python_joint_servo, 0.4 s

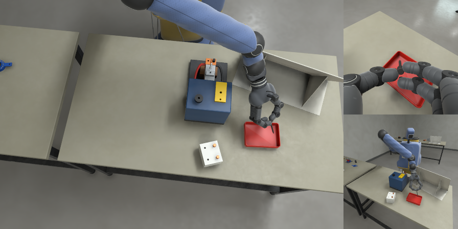R joints 126 -2 -120 104 -42 -17 -103, 801 299 109, 63 35 -70, 49 -87 0, 1, tips 0 -15 159, 15 12 161, -15 5 158. Torso joints 495. Base. Camera 1124 -105 1192, -32 0 -95, 3 100 -1
arm.servo_j([2.197, -0.030, -2.089, 1.818, -0.730, -0.300, -1.791])
arm.gripper.move(0.001)
arm.move_thumb(0.000, -0.015, 0.159)
arm.move_index(0.015, 0.012, 0.161)
arm.move_middle(-0.015, 0.005, 0.158)
torso.move(0.495)
base.move(0.000, 0.000, 0.000)

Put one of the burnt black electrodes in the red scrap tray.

arm.servo_j([2.183, -0.038, -2.098, 1.815, -0.718, -0.340, -1.794])
arm.gripper.move(0.000)
arm.move_thumb(0.000, -0.013, 0.157)
arm.move_index(0.015, 0.005, 0.157)
arm.move_middle(-0.015, 0.005, 0.159)
